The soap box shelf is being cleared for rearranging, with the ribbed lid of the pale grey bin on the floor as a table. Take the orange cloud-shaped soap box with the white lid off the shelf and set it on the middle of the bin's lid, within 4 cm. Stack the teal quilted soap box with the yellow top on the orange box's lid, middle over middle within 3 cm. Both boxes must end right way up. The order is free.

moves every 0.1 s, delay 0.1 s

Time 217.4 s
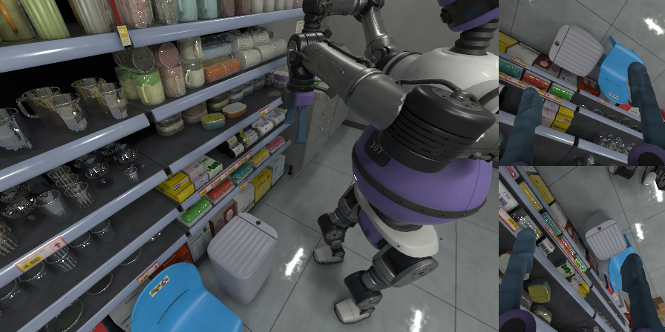C539 R558566489500600500515500401100e625515533 L532582389500600500515500401100e561537315

hold
R500501500 L500501500
R500505500e500505500 L500505500e500505500
R500511500e500511500 L500511500e500511500
R500515500e500516500 L500515500e500516500
R500519500e500519500 L500519500e500519500
R500523500e500522501 L500523500e500522500
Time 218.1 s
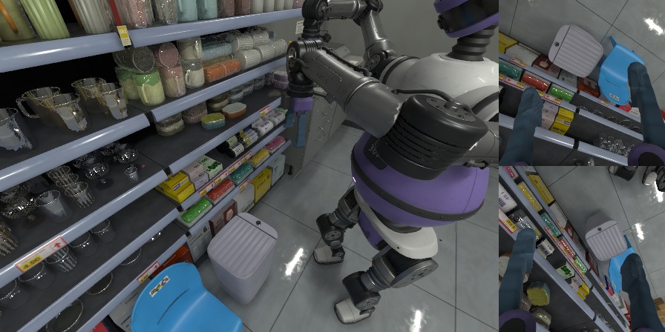C539 R558570489500600500515500401100e625519533 L532587389500600500515500401100e561541315

R500526500e499523501 L500526500e500523500
R499524500e500522501 L500524500e500522500
R500521500e500521500 L500522500e500522500
R500520500e500520500 L500520500e500521500
R500520500e500520500 L500520500e500520500
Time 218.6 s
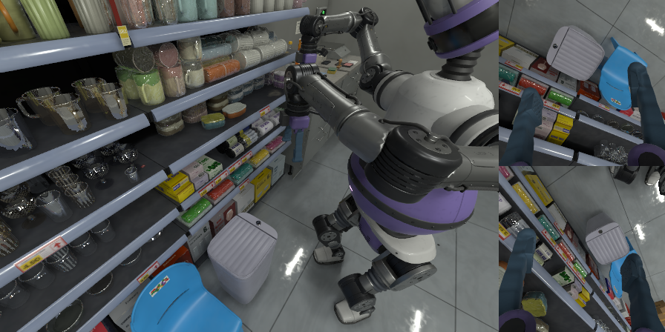C539 R558583489500600500514500401100e624531533 L532600389500600500515500401100e561554314

R500519500e500520500 L500519500e500519500
R500520500e500520500 L500520500e500520500
R500519500e500520500 L500519500e500520500
R500520500e500520500 L500520500e500520500
R500520500e500520500 L500519500e500519500
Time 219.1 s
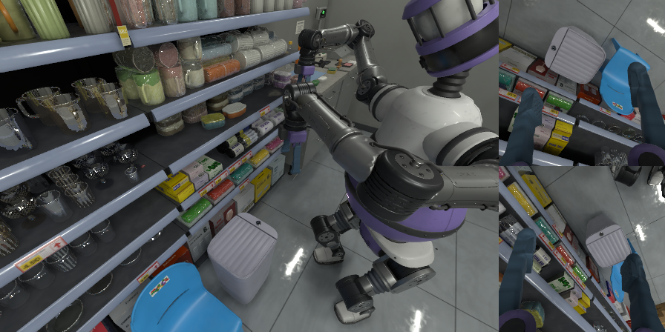C539 R558594489500600500515500401100e624542533 L532611389500600500515500401100e561565314

R500520500e500520500 L500520500e500520500
R500519500e500519500 L500519500e500520500
R500519500e500519500 L500520500e500519500
R500519500e500519500 L500520500e500519500
R500519500e500519500 L500519500e500519500
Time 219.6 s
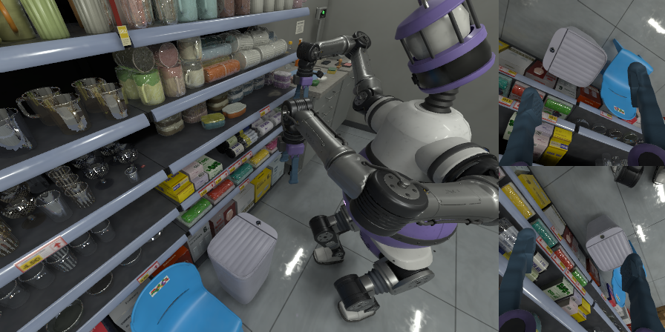C539 R558605489500600500514500401100e624553534 L532622389500600500515500401100e561576314

R500518500e500519500 L500518500e500519500
R500518500e501519500 L500518500e500519500
R500519500e501519499 L500518500e500519500
R500520500e500520499 L500519500e500520500
R500518500e500520499 L500518500e500519501
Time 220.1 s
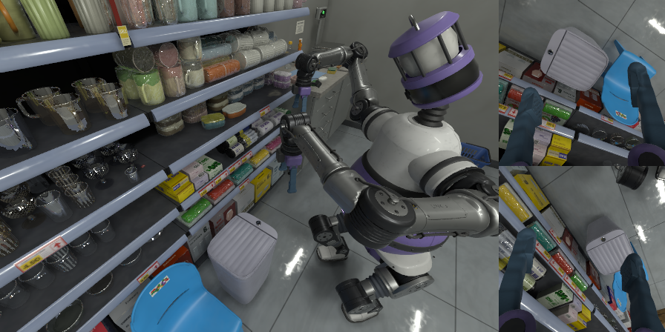C539 R558615489500600500515500401100e624564533 L532632389500600500515500401100e561586314

R500514500e501518499 L500514500e500517501
R500509500e500511499 L500509500
hold
hold
hold
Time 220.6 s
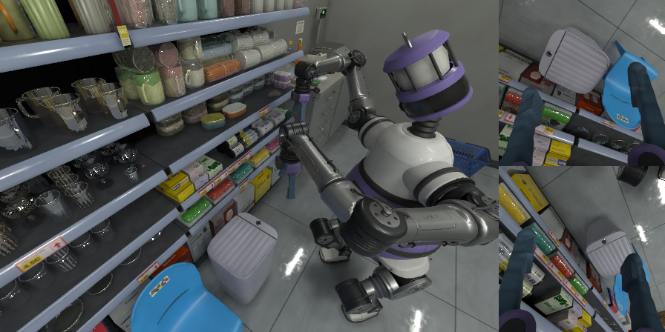C539 R558622489500600500514500401100e625571533 L532638389500600500515500401100e561593315

R500502498498501500500
R500503494495505499500e502500500
R500504488489512498500e505498498
R498503483483519497500e508498498
R494501479477526497500e511498498
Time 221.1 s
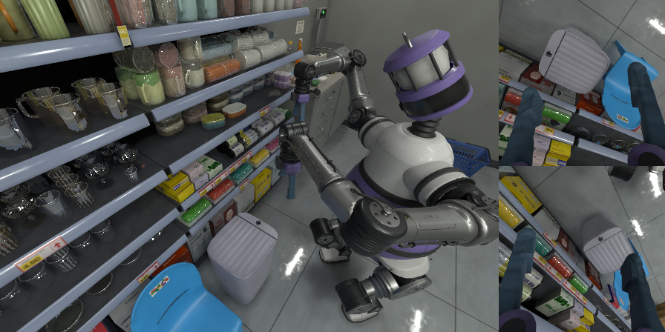C539 R558623486501600491505491401100e625571533 L532638388500600500515500401100e561594315

R489498476472533495500e513497498
R482492478468540494500e515498497
R473486486465546492500e517498496 L500501500
R465480498463551490500e519499496
R458477514462554489500e520500496
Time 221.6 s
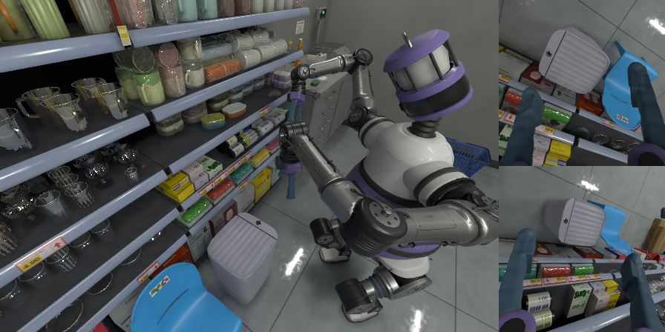C539 R550620475487582443443447437100e633569531 L532638389500600500515500401100e561593315

R455477532461556489500e521501496
R458480549461555489500e521502496
R465486562463552489500e520502496
R474493568466548490500e518503496
R484498567470542492500e516503496
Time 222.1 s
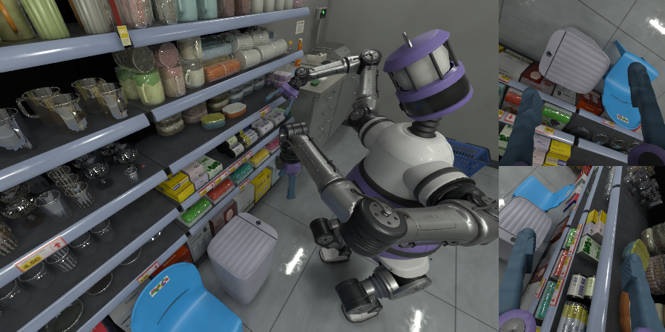C539 R528609494434543438425460553100e643569529 L532638389500600500515500401100e561593315

R492502559475534494500e513503497
R497504546482525496500e509502497
R500504529489516498500
R501502513495507499500
hold
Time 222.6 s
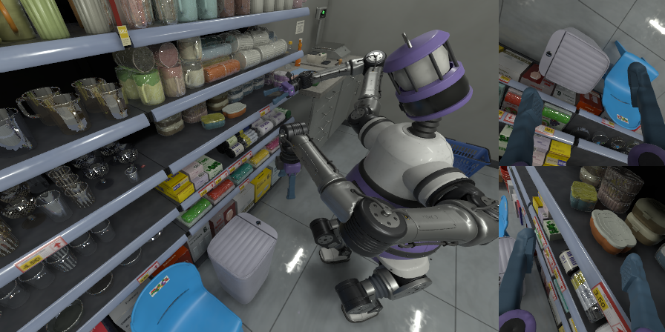C539 R523610522410531468466499594100e649571527 L532639389500600500515500401100e561594315

hold
hold
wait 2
Re503509504
Re506517508
Re506520508
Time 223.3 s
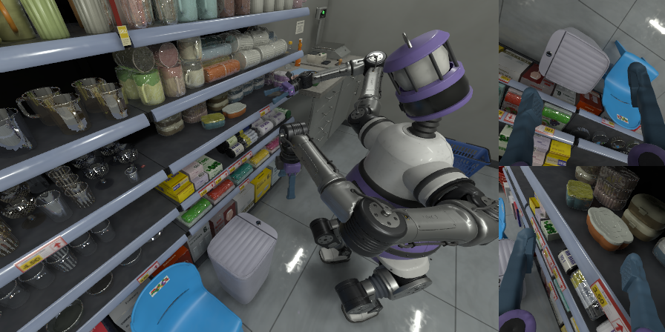C539 R524610523410531469468500595100e650572528 L532639388500600500515500401100e561594315

Re505519507
Re504520507
Re504520507
Re504520506
Re502521506
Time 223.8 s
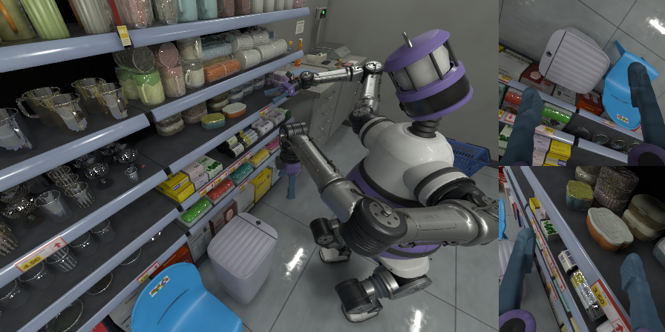C539 R524610523410531469468500595100e653586533 L532638389500600500515500401100e561593315

Re502522506
Re501524506
Re501524505
Re499526505
Re498528505
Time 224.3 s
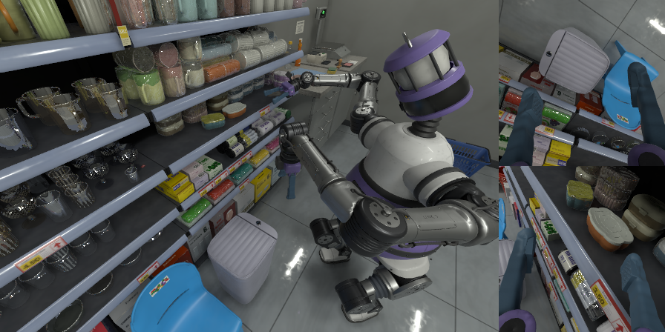C539 R524610523410531469468500595100e653599536 L532639389500600500515500401100e561594315

Re498525504
hold
hold
R499501500
R497505503501499499500
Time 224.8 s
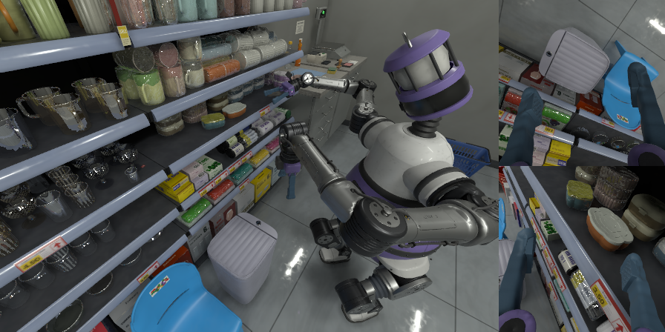C539 R523610523410531469468500595100e652605537 L532639389500600500515500401100e561593315

R495510506501497499500
R494512507500495499500
R492513508500495498500
R490515510501495498500
R489516511501494498500
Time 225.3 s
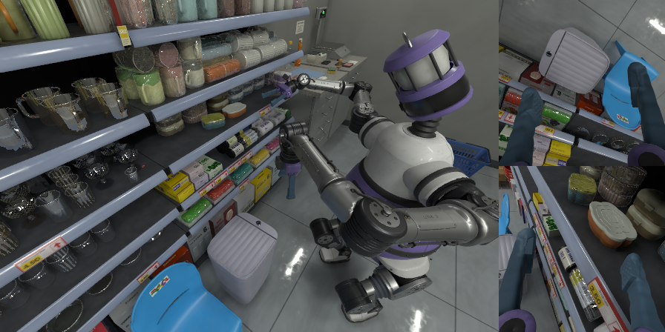C539 R520616527413534463461500592100e646609539 L532639389500600500515500401100e561593315

R488515512501493498500
R487514511501493498500
R486512511501493498500
R485510512501493498500
R483509512501493498500
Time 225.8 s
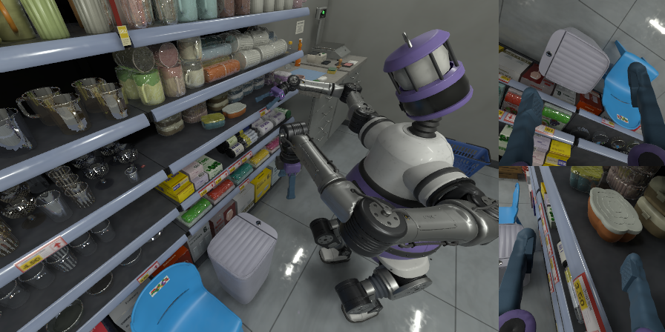C539 R514623532419537454450500587100e636612542 L532639389500600500515500401100e561593315

R482508512501493498500
R482507512501493499500
R481507510502493499500
R480505509502493499500
R480504507501494499500
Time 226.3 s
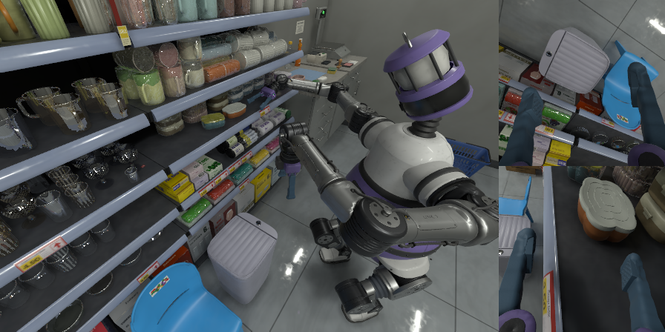C539 R504627539428540443438500579100e619611543 L532639389500600500515500401100e561593315

R481503507501495499500
R482502507501495499500
R484501506501496499500
R488501505500496499500
R493500503500498500500
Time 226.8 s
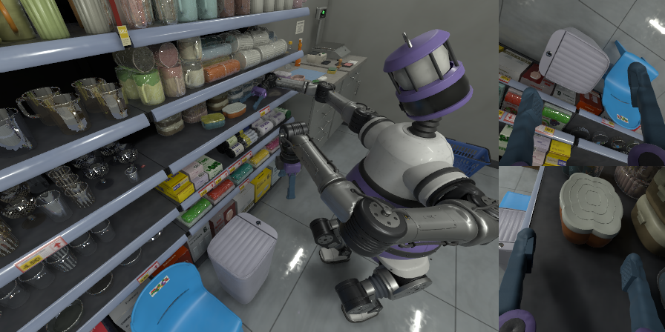C539 R494628542435542436430500571100e601610540 L532639389500600500515500401100e561593315

hold
R500500500
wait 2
R500500500
R499500499
R497500496
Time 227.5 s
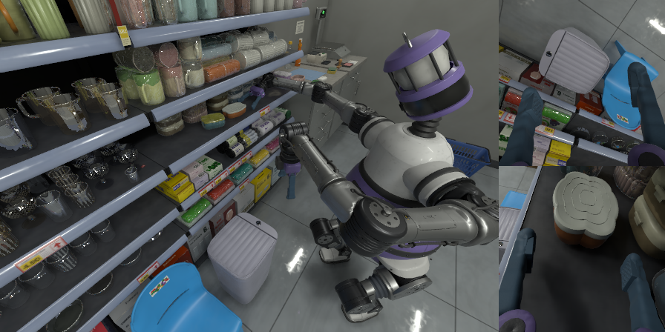C539 R492628543436542435429500570100e597609539 L532639389500600500515500401100e561593315

R494501494500499500500
R492501492
R492501491
R492500490
R491501490500499500500
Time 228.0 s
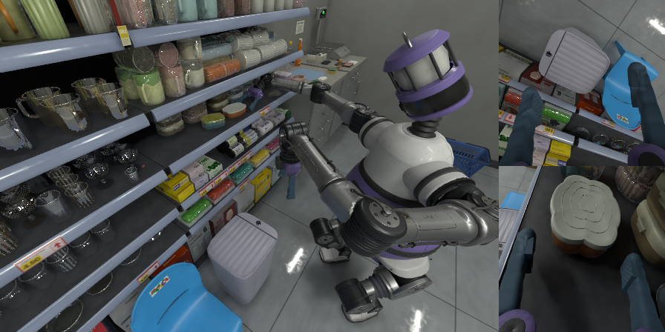C539 R489629540437542435428500570100e595609539 L532639389500600500515500401100e561594315

R491501490
R491501491
R491501491500499500500
R491501490
R492501491
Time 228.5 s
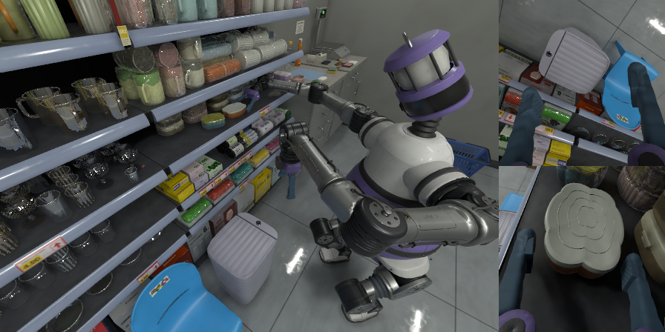C539 R484629534438542434427500568100e591609537 L532638389500600500515500401100e561593315

R494501493
R494501494
R495501495500499500500
hold
hold
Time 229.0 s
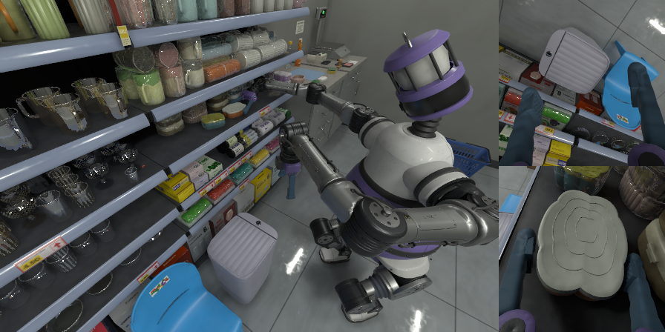C539 R481630530439542433426500568100e588610536 L532639389500600500515500401100e561593315

hold
R500500501500500500470
hold
hold
hold
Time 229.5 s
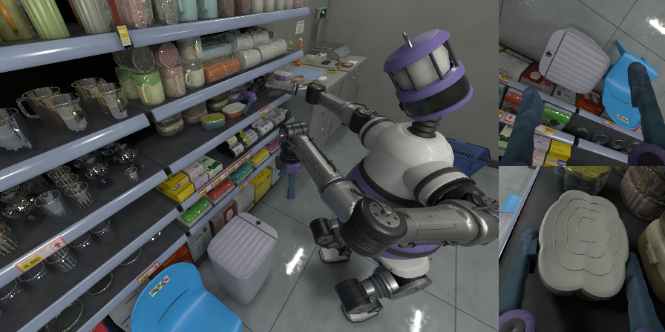C539 R481630531439542433426500567092e588610536 L532639389500600500515500401100e561594315

hold
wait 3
R500496499
R501493499
R501491499
R502490498
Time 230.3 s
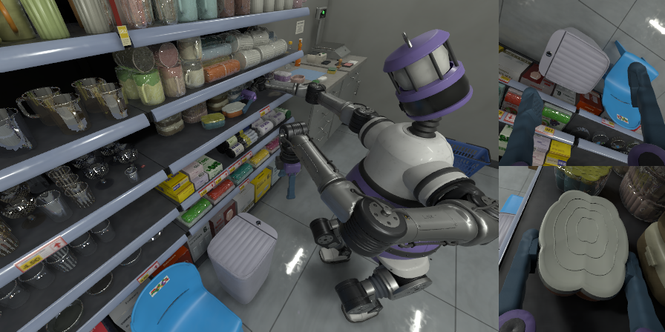C539 R481628530439542433426500568091e588609536 L532639389500600500515500401100e561594315

R504491497
R506493496
R507496495
R507497495
R505498497
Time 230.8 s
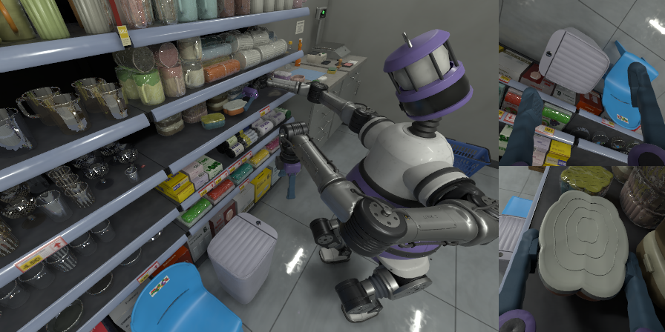C539 R483624528439542433426500568091e592609537 L532639389500600500515500401100e561594315

hold
hold
R506500495
R514500489
R518499486
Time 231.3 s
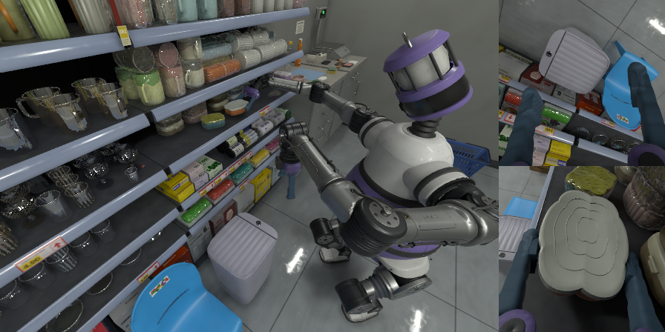C539 R485624527439542433426500568091e595609539 L532639389500600500515500401100e561594315

R519499485
R520500484
R522499483
R523499482
R523500482e524506503 Le500499500
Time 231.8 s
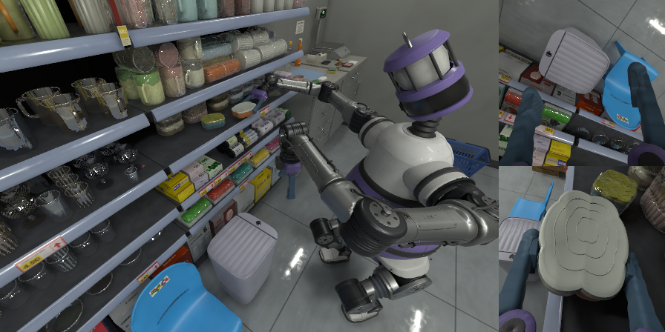C539 R497624517438542433427500568091e611610542 L532639389500600500515500401100e561594315

R524500481
R524499480
R523502476
R522504472
R519506467
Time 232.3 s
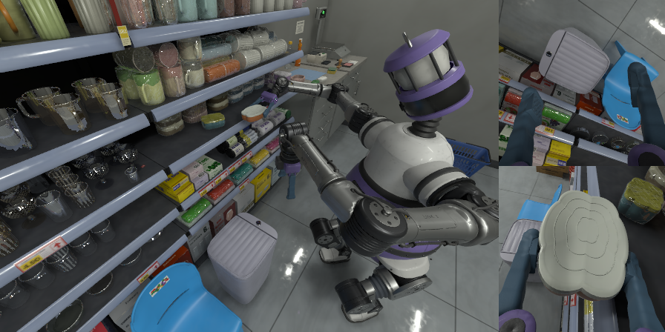C539 R509624507439542433427500568091e622613543 L532639389500600500515500401100e561593315

R515508463
R509510464
R505512467
R501515468
R498518469
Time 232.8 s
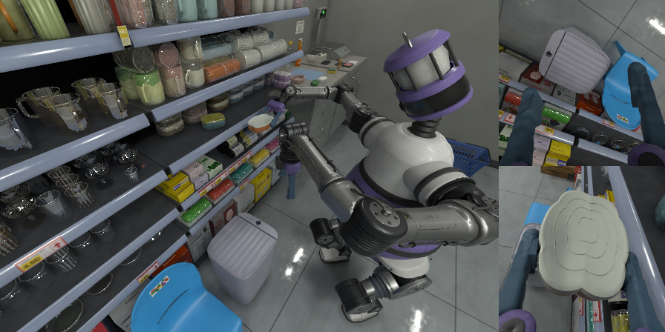C539 R516629488439542433426500568091e628612543 L532639389500600500515500401100e561593315

R497522470
R496527470
R494531470500499500500
R492533470
R491535470
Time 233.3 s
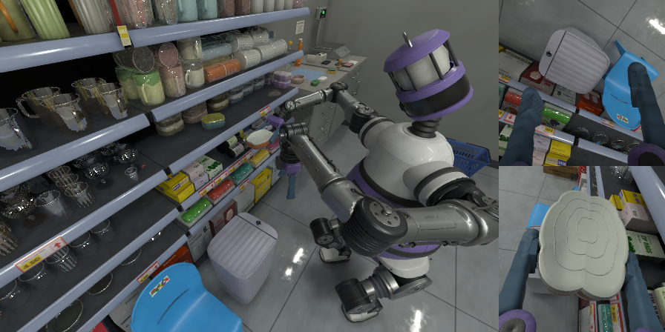C539 R514642471439542433426500567091e619610543 L532639389500600500515500401100e561593315

R491536470
R491537471
R492536472
R494528478500499500500
R495519486e479501494 Le500501500
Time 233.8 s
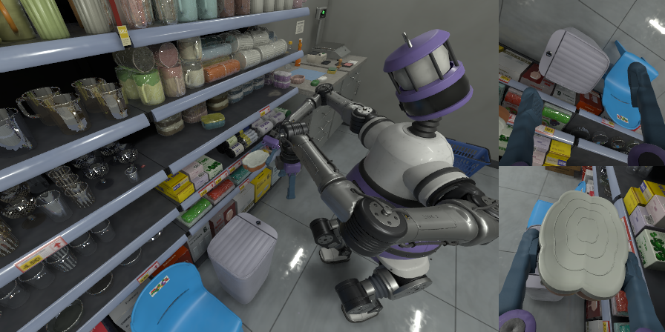C539 R509662455440542432425500567091e601613540 L532639389500600500515500401100e561593315

R496515489
R497513488500500500500e479493493 Le500500500
R497517486e473488489 Le500500500
R493523482e465492485
R491532477e463505481 Le500500500
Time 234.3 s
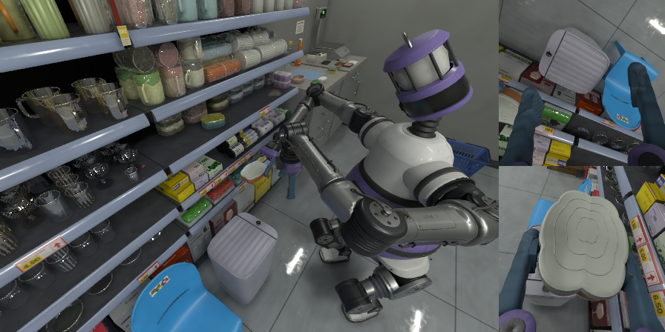C539 R507671447440542432425500566091e588611536 L532639389500600500515500401100e561593315

R490536474501499500500e462512477
R490534472e467519477
R490532472e471523476
R491533474e474521476
R491532475500499500500e476522474
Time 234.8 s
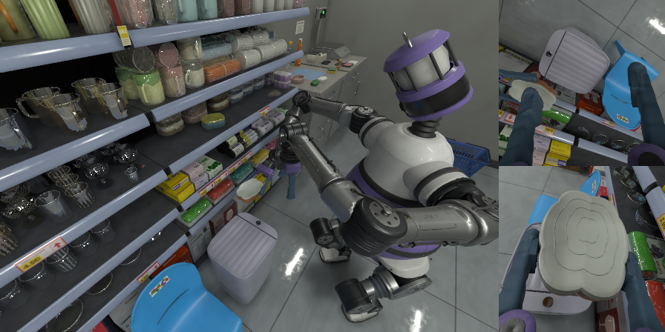C539 R501690432441542431424500565091e569618524 L532638389500600500515500401100e561593315

R492532477e479522474
R492532479
R493532480
R493530480500500500500
R493529481
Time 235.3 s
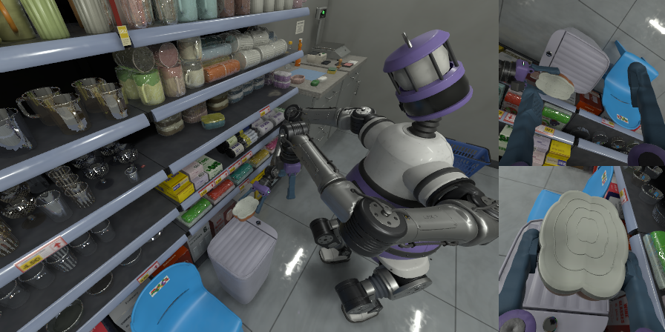C539 R497707419442542430423500564091e558631510 L532639389500600500515500401100e561593315

R494529484
R495528486500500500500e494519477
R495527488
R496527489
R496526491
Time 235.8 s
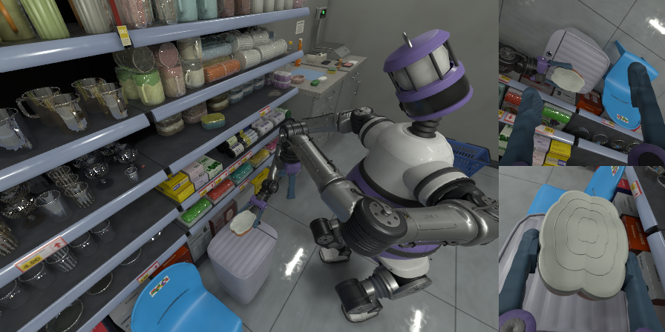C539 R493725410442542430423500564091e555645494 L532639389500600500515500401100e561593315

R496525493
R497524493
R498523493
R498521494
R498516495
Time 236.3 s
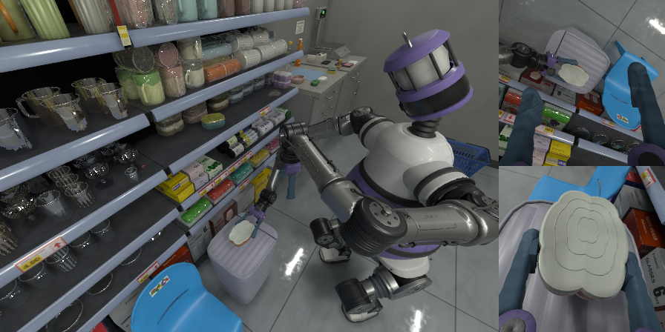C539 R492737406442542430423500564091e555652485 L532639389500600500515500401100e561593315

R499508497
hold
hold
hold
R500502500
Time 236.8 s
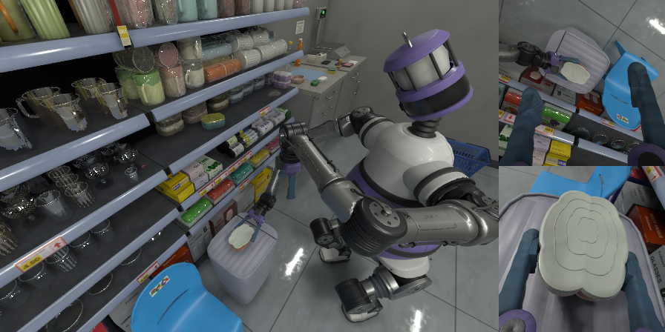C539 R491741404442542430423500564091e555655481 L532639389500600500515500401100e561593315

R500505500
R500506500
R500506501
R500506500
R500506500
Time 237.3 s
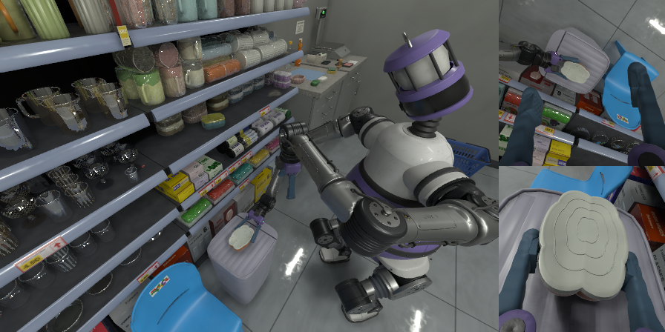C539 R491744404442542430423500564091e556656479 L532639389500600500515500401100e561593315

R500505500
R500505500
R500505500
R500504500
R500503501
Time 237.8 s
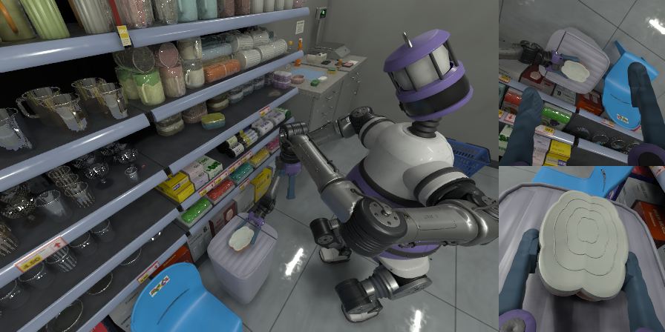C539 R491747404442542430423500564091e556659476 L532639389500600500515500401100e561593315

R501503501
R500503500
R500502500
R500502500
R500503500
